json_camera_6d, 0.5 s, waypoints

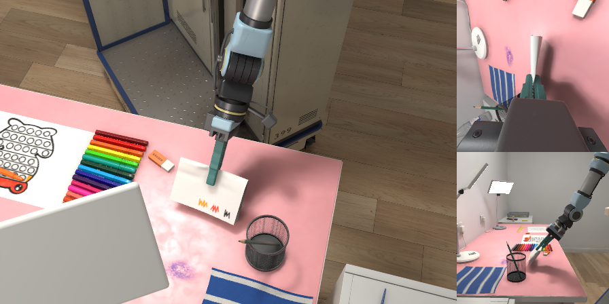R -32 54 1091, -24 91 34, 28 -27 92, 2. Camera 1039, 0 -52 -85
{"arm": {"position": [-0.032, 0.054, 1.091], "rotation": [-0.929, -0.314, 0.194, 0.282, -0.267, 0.922], "gripper": 0.002}}

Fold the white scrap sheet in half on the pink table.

{"arm": {"position": [-0.024, 0.053, 1.134], "rotation": [-0.929, -0.316, 0.192, 0.229, -0.081, 0.970], "gripper": 0.017}}
